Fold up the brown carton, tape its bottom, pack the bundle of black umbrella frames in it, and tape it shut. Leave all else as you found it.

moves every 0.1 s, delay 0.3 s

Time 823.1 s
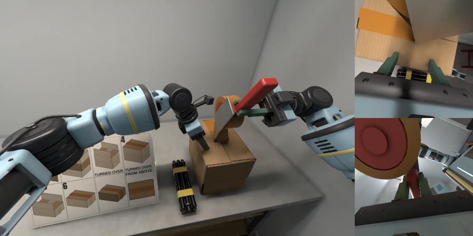C534 R539546329401500485513553416022e616582274 L524591347547588510515503401070e433552301 E500534

R506508469508499501500
R506509468508499501500
R505509469508499501500e515504471
R504508473506499501500
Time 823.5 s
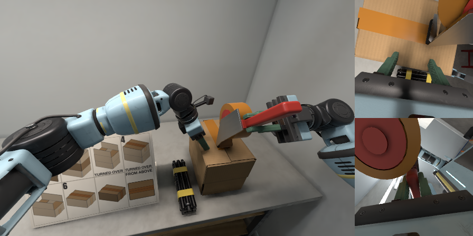C534 R542549316401500485511564424022e623587263 L524591347547588510515503401070e433552302 E500534

R504506478504499501500
R503506481504499500500
R502507481504499500500
R503507481504499501500
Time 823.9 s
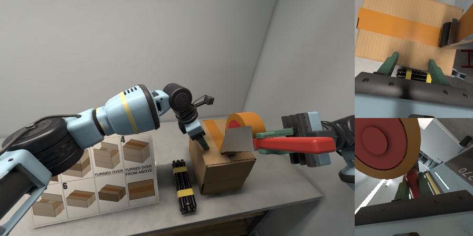C534 R544553303401500484511574434022e629589251 L524591347547588510515503401070e433552302 E500534

R503507481503499501500
R503508482503499500500
R503510484502499500500 L500500500
R502512489501499500500
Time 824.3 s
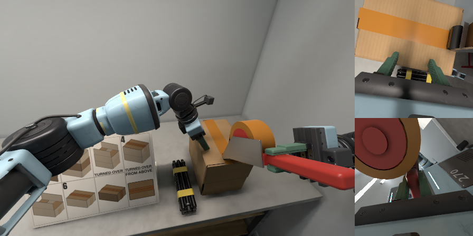C534 R545555294401500483510580441022e631591243 L524591347547588510515503401070e433552301 E500534

R501513494
R500515498497500499500
R500517501
R500519503
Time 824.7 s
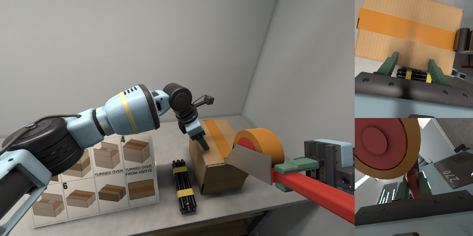C534 R547559288402499482509585448022e632593236 L524591347547588510515503401070e433552302 E500534

R500519502
R500518501
R501518501
R501519502495500498500
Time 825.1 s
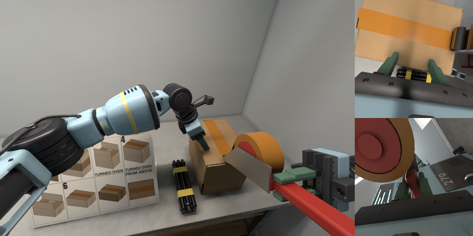C534 R547564287402499482508586450024e631596232 L524591347547588510515503401070e433552302 E500534

R500519502
R500519502
R501518501
R501513501
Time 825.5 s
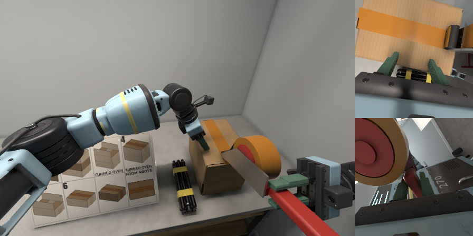C534 R547571287402500482509587452028e629598230 L524591347547588510515503401070e434552302 E500534

R500507502492500498500
hold
hold
hold
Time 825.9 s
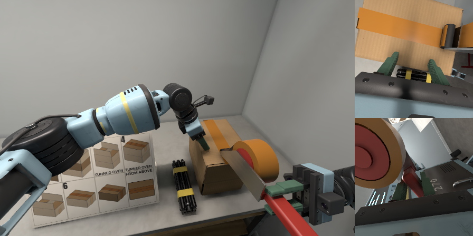C534 R547576286402500482508588454031e628600228 L524591347547588510515503401070e433552302 E500534

hold
R500496502
R500489502
R500484501492500499500
R499482500
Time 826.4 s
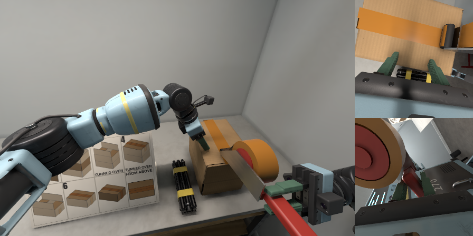C534 R547576287402500482508588453031e628600228 L524591347547588510515503401070e433552302 E500534

R500482500
R500482501498500499500
R500481501
R501482500497500500500
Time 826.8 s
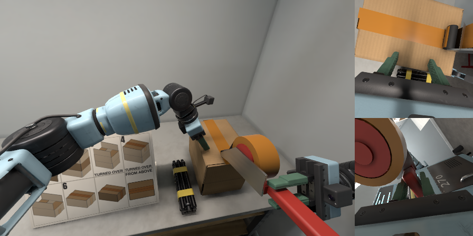C534 R547569287402500482510584447029e630597230 L524591347546588510515503401070e433552302 E500534

R500485501
R499488503498500500500
R499489505498500500500
R499490504498500500500
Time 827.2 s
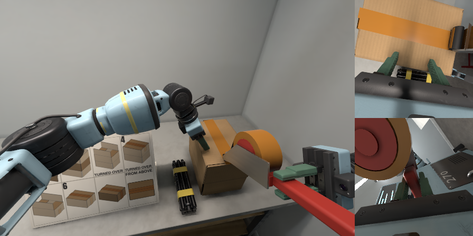C534 R547561287402500482510583446024e632594233 L524591347546588510515503401070e433552301 E500534

R499494502
hold
hold
hold
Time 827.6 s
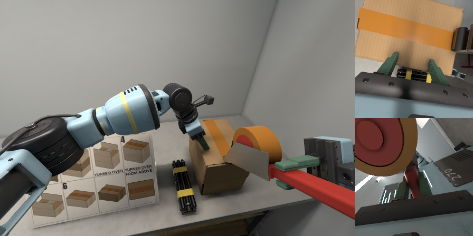C534 R546557288402500482510582444022e632592237 L524591347546588510515503401070e433552301 E500534

R501500495
R502500490e505496489
R502503488
R502507489500500500500
R501509492502500501500
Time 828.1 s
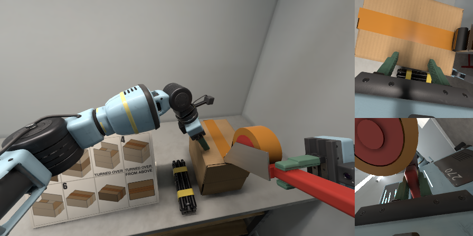C534 R546556288402500482510582444022e632591237 L524591347547588510515503401070e433552301 E500534

R500510495503500501500
R500510500
R500510503
R500511503502500500500
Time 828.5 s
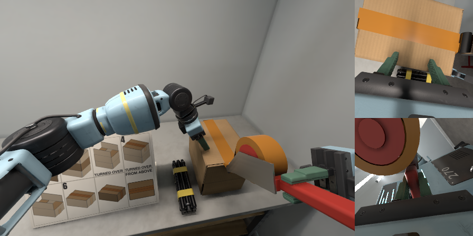C534 R547559283402500483510582443022e634591231 L524591347547588510515503401070e433552301 E500534

R500511501
hold
hold
R500499500
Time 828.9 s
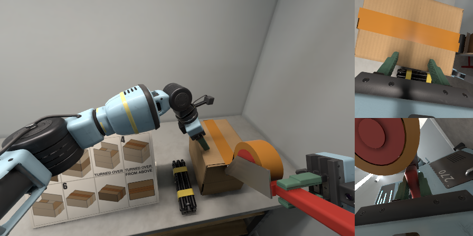C534 R547564284402500482510583445022e632594229 L524591347546588510515503401070e433552301 E500534

hold
hold
R500496501
R499492503
R499490504
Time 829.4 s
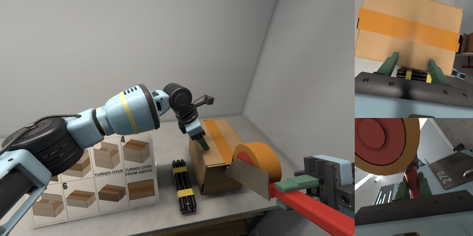C534 R547566284402500482510583445022e632594229 L524591347546588510515503401070e433552301 E500534

R500492503
R500499502502500501500
R500506500
R500509500
